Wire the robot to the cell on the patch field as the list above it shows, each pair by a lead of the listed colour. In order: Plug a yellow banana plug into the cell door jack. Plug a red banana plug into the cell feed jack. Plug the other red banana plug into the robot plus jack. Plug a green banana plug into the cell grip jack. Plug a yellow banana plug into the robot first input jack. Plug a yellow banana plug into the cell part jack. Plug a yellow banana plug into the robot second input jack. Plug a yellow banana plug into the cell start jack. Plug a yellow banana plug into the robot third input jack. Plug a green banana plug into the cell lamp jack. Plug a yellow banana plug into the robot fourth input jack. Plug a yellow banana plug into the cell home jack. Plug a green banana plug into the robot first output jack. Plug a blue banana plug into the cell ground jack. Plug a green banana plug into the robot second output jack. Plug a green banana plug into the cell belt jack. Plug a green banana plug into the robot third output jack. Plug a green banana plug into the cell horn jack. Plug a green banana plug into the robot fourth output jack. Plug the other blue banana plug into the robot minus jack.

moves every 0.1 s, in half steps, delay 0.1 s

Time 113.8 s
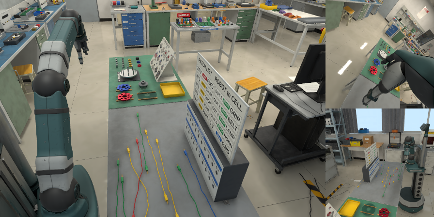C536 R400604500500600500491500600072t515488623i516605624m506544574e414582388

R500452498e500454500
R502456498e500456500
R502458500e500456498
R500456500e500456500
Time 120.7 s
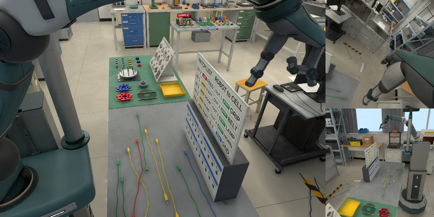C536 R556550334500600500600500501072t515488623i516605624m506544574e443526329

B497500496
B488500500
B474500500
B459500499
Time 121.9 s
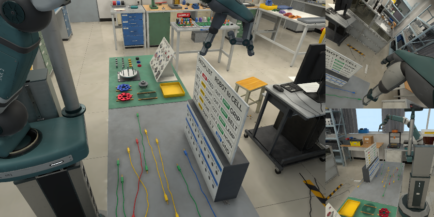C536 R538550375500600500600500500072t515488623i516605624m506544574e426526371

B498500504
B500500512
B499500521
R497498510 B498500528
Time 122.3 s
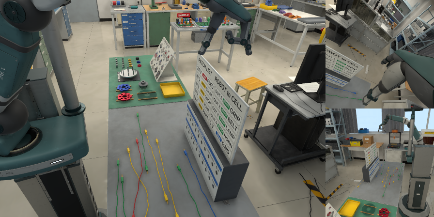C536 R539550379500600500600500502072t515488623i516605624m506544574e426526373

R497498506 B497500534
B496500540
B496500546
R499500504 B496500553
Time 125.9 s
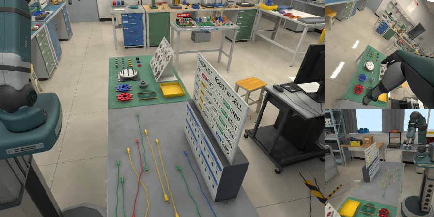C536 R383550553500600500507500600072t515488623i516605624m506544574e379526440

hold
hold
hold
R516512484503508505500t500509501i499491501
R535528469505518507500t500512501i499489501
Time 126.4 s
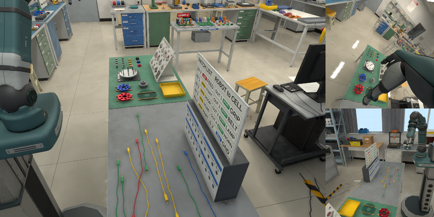C536 R384550553500600500507500600072t515488623i516605624m506544574e380525438

R558546448510528512500t500513501i500487501
R574560434514536516500t500510497i500487491
R586572426515544518500t500511491i500487486
R590578422515546518500t501513483i501488483
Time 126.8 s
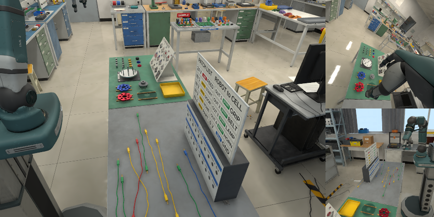C536 R395560543491599509529494595046t515504623i515586621m506544574e381518420

R593580421517546519500t500510485i501490489
R593580419517548519500t501511490i502490496
R595578419519548519500t500511496i501491499
R597580419519548519500t501510499i501495500
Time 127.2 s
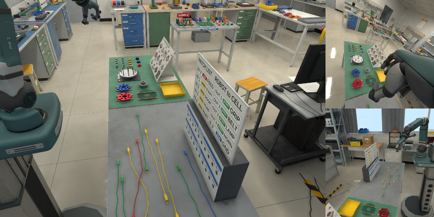C536 R412576527483595526560489579025t516518607i517572608m506544574e379515405

R595582421520548517500t500503500i500497500
R592586423522548517500
R595590421522548515500
R595592421522546513500t500502500i500499500
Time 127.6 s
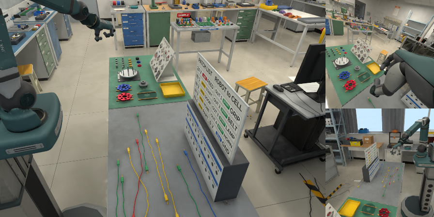C536 R430593513483587546584488553018t517524607i517568608m506544574e378515401

R595596421522546513500t500501499i500498499
R592596425523544511500t501503500i500499500
R587598428523542511500t500501499i500497499
R581600433523540509500t501500500i500500501
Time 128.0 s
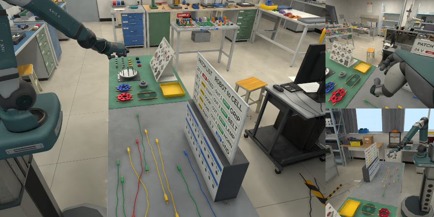C536 R447611499493576564597490522015t517525606i517567607m506544574e385516408

R576604434523536509500t500501500i500501500
R572606436521534507500
R568608439521532507500
R561610442521530505500
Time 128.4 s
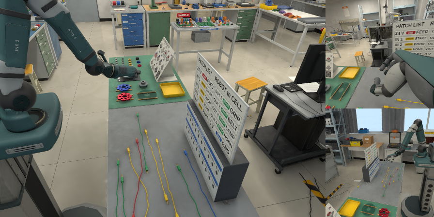C536 R462631487506565576600495497014t517526606i517568608m506544574e404523422

R557618446519528505500
R554626449519526505500
R551626453518524505500
R549624455518522503500
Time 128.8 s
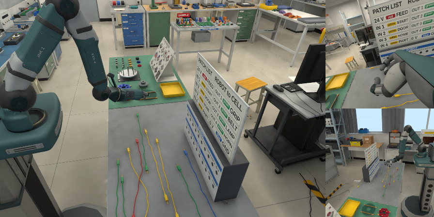C536 R473654477518554582597501477014t517527606i517568607m506544574e429544434

R547622456518522503500
R543622454518520503500
R545624456516520502500
R545622456516520500500
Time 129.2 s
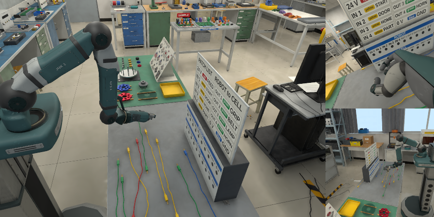C536 R482678469530544585593507464014t517527606i517568607m506544574e447572437

R541614457516518500500
R536600461514516502500
R529574470510512501500
R521550479506508501500
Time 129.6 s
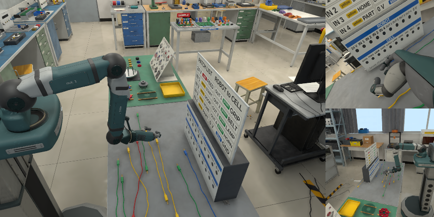C536 R490700462539535585588512454014t517527606i517568607m506544574e453595434

R514526488
hold
R503500496500500500500
R500498498
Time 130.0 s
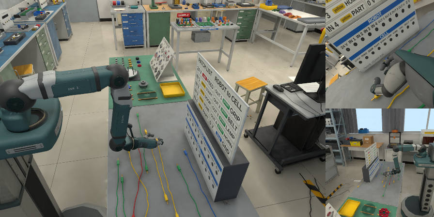C536 R492705460541534585587513452014t517527606i517568607m506544574e454599433

R502498498498500500500t499493501i499506500
R511496496486498500500t498487506i498516509
R522494489469494502500t499482514i498526518
R529492484457490502500t499473516i499532514
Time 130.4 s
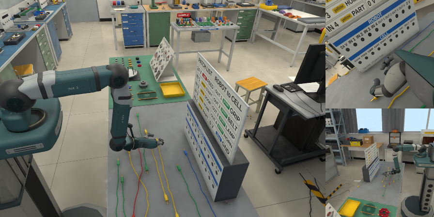C536 R494704459541539583587509453028t516518610i516578613m506544574e455595431

R533490481451486501500t500474510
R533488481451484503500t500481503
R533488481451482505500
R533488479451480505500t499496499
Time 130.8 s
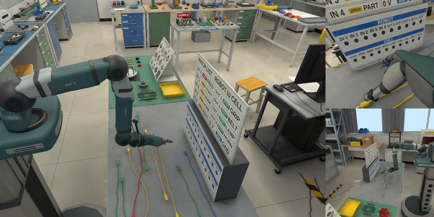C536 R500703455533565569592496460070t516490624i515606624m506544574e455583427

R533490481452478507500
R533492481452476507500
R535492481454474507500
R535492479454472507500
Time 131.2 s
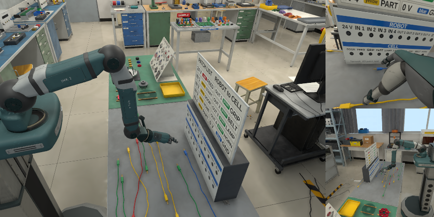C536 R506702450520586548597490478072t515488623i515606624m506544574e454574423

R535492479456470510500
R536498477458468510500
R540504476460468510500
R543520472466472511500
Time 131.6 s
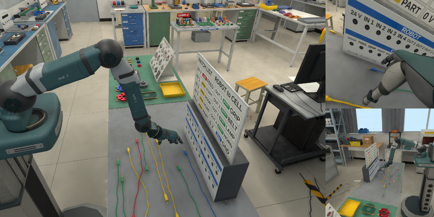C536 R513702445506597522600493503072t515488623i515606624m506544574e453571420

R543532468474480510500
R537538471485490506500
R528532478494498501500
R514518488
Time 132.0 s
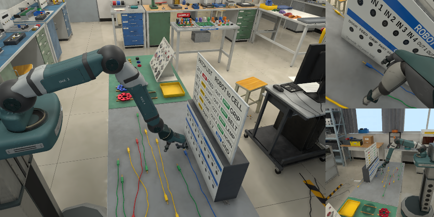C536 R521709439499600507599500515072t515488623i515606624m506544574e456578418

R505506495
hold
hold
R499508518500498500500
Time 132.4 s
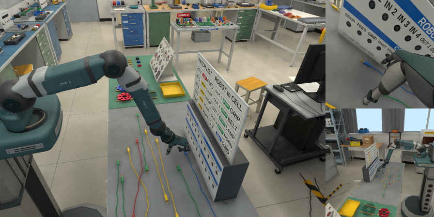C536 R522710438499600507599500515072t515488623i515606624m506544574e457579417

R500516538500494500500
R499526546500492500500
R500532540500492500500
R500534526
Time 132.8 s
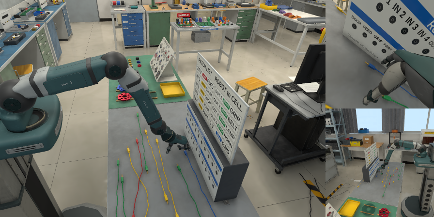C536 R522714445498600507598500519072t515488623i515606624m506544574e457584421

R504532513
R505528505
R500524500
R484514496
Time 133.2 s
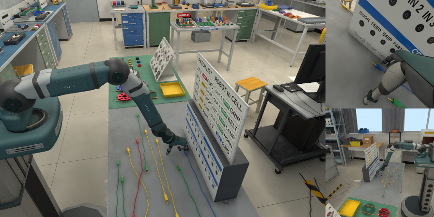C536 R522720447498600507598500520072t515488623i515606624m506544574e458590422

R469506491
R461500490
R461496490
R473484494500498500500
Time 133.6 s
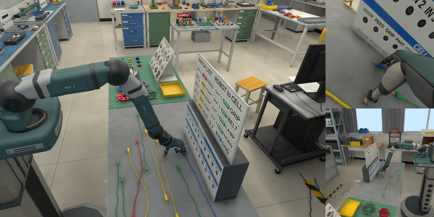C536 R516722446499600507598500520072t515488623i515606624m506544574e457588422

R484468498
R496458499
R504458501
R504472501
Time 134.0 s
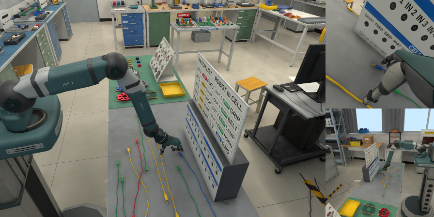C536 R514715445499600507598500521072t515488623i515606624m506544574e456580422

hold
hold
R500502500500500500500
R503502496t500511502i500494502
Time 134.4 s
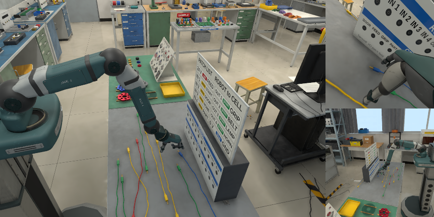C536 R514713445499600507598500521072t515488623i515606624m506544574e455579422

R517506482500504500500t501516501i500488502
R534510464500510500500t500516498
R548512446502514500500t500512493i500489498
R554514437502516500500t501512485i500490492
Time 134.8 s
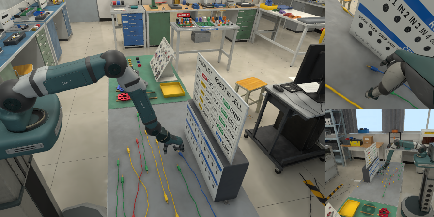C536 R518714441499600507599500517050t515504623i515594626m506544574e457582418

R544512446500512500500t501510485i500488486
R530508460500508500500t501512489i501489484
R515502478t501512495i501490489
R505500491t500508498i501490495
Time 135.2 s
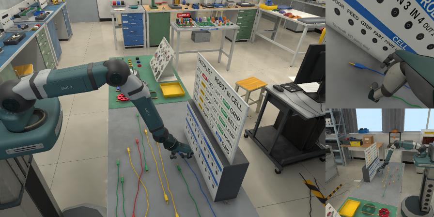C536 R526716431499600508600500509028t516518608i516578610m506544574e459586413

Ri501491499
R500500498t500500499i501495500
Rt500499500i500497500
Ri500497500
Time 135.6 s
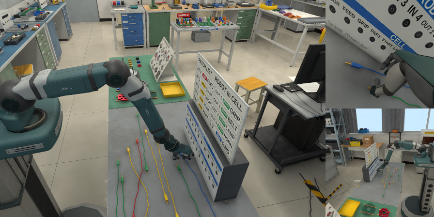C536 R527716431499600507600500509018t517524606i517569608m506544574e459586413

R502508514500498500500t500503500
R503516537500494500500t501504500
R500524553500490500500t500501500
R500526555500490500500
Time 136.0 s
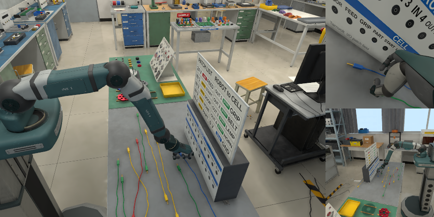C536 R527718435499600508599500511014t517526606i517566608m506544574e459589416

R498528544500490500500t500500499i500498499
R499526536500492498500t501504499i501495498m500500498
R498526528t501506498i501494497m500500497
R497524522500496500500t501501501i500501501m500500501
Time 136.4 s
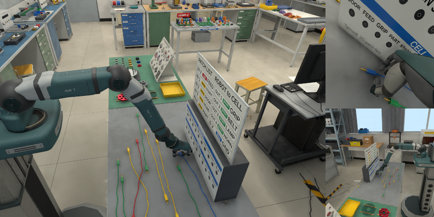C536 R527724444499600507598500517012t517527606i518564607m506544573e459596420

R496518514t500499501i499504502m500500502
hold
R500502502
hold
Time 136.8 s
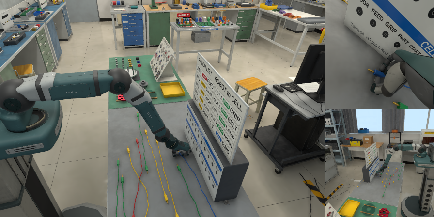C536 R526727446498600507598500519012t518528606i517566608m506544574e458598421

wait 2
Rt500505500i500495500
R500500500
R500500502i501495500
Ri501495500
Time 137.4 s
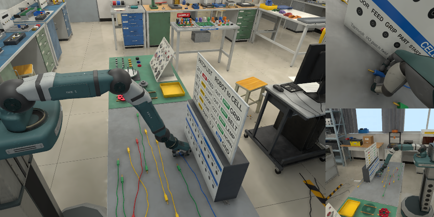C536 R526727446499600507598500519007t518531606i518562608m506544574e458598421

Rt500501500i501495500
Rt500502500i500495500
Rt500499500i500499500
R500502500t500503498i500497498m500500499
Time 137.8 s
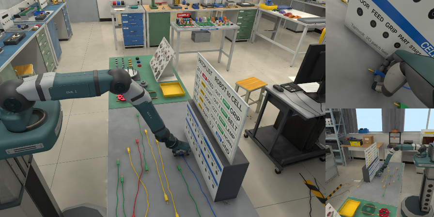C536 R526727446499600507598500519003t517533607i518558608m506544574e458598421

Rt501507496i502493495m500500497
Rt501510495i502491495
Rt501508496m500500497
Rt500510496i501490495m500500497
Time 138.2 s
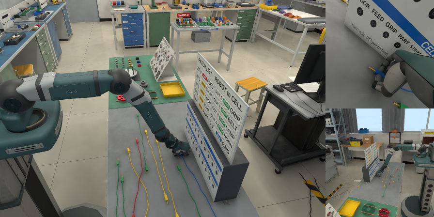C536 R526727446498600507598500519002t518534605i519557607m506544571e458598421

Rm500500497
Rm500500497
R500500502i502489494m500500497
hold
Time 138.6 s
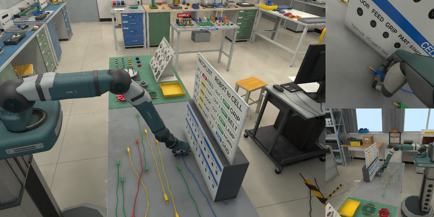C536 R526727446499600507598500519002t518534606i518557608m506544568e458598422

R497496504500500500500m500500497
R488476512500498500500
R479460531502496498500
R473462561508498499500m500501498
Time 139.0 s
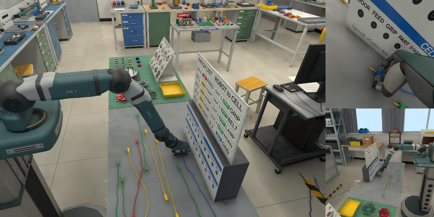C536 R525724448499600507598500520002t518534606i518557608m506544564e458593423

R473478585514502500500
R479490604518504501500
R481496612520504499500
R479500612522506501500
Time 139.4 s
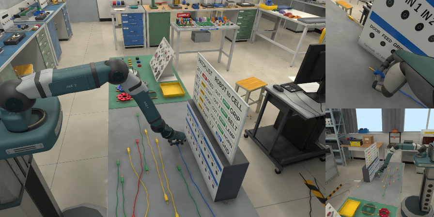C536 R520720466499598517598498519002t518534606i518557608m506545563e454593432

R479500612524506502500
R482500611524506502500
R480500610524506503500
R480498610523506505500
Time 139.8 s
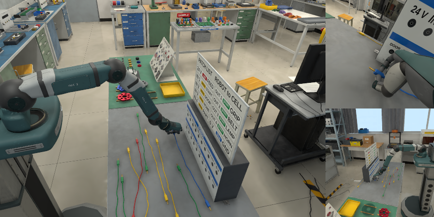C536 R517720489499594533599496514002t518534606i518557608m506545563e449598442

R477500612523506505500
R481502612523506505500
R484508609521504505500
R484518593518504505500
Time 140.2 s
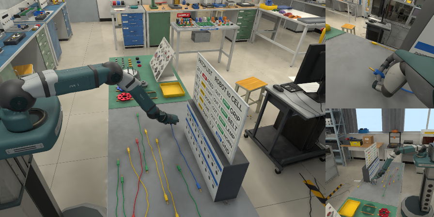C536 R513720512497588548600499509002t518534606i518557608m506545563e443607450

R484526570514502504500
R487532545508500501500
R492532525
R497522510
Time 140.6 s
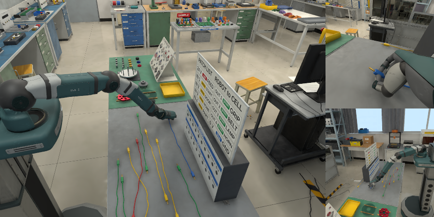C536 R510725526495584554600500509002t518534606i518557608m506545563e439619452

hold
R500502500500500500500
hold
hold
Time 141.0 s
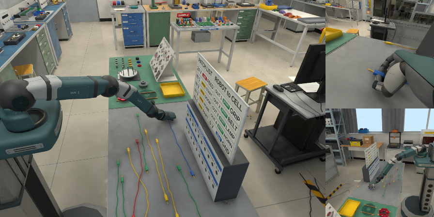C536 R510726527495584555600500509002t518534606i518557608m506545563e439621452

Rt501509496i502490495
Rt500504498i501495498
Rt500499500i500501500
Rt500497501i500503500
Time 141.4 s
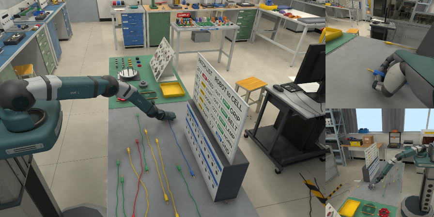C536 R510726527495584555600500509002t518534606i519557608m506545563e439621452

Rt500495501i499505500
R500500498t499493499i498510500m500499504
Rt499492500m500498507
Rt499492500m500498508
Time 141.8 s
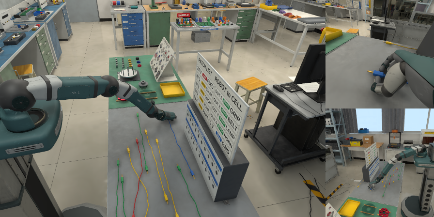C536 R510727526495584554600500509013t517527606i517566608m506544566e439621452

R500500500t500499501i499504500m500500506
R500486500t500502500m500501505
R500466498t500501500i500500499
R500446486t500501499i501496499m500500501
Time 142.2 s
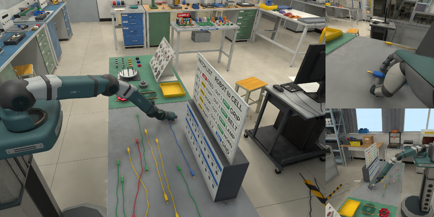C536 R510724526495584555600500509016t517525606i517569608m506544573e439617453

R493440463498502500500t500499500i500499500m500500501
R487450435496502499500t500502500i500499500
R483468413494504499500t500501500
R477482398494506501500
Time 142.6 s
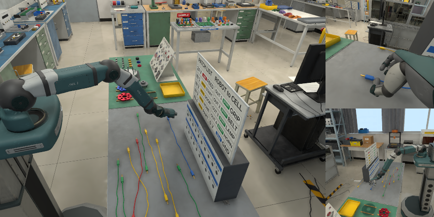C536 R508714514497585553600499507015t517526606i517567607m506544574e443598451

R471486393494506501500
R468488390494506501500
R466488390494508501500
R468490390494508501500
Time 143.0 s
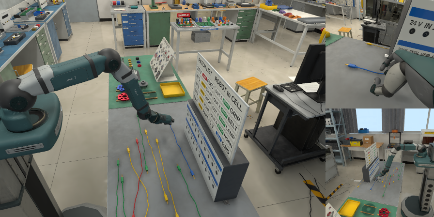C536 R502711492500587549600499501014t517526606i517567607m506544574e446586444

R470490390494510501500
R471498393494510501500
R473506395494512501500
R474520399496512501500
